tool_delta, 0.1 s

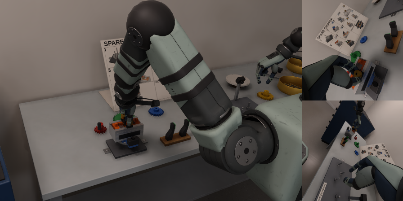R 465 502 1049, 1 100 0, -100 1 -3, 10, tips 12 23 104, 12 56 105, 5 37 62, -8 34 55. L -39 573 840, 1 100 1, 11 1 -99, 15, tips 12 -24 105, 21 -52 106, 5 -50 105, -9 -35 48. Base. Camera 1520, 3 51 86, 100 -6 0

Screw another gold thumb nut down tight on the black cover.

R500500500500500500500t500500500i500500500m500500500r500500500 L501499501500500553486t502489498i499505498m500502498r500500499
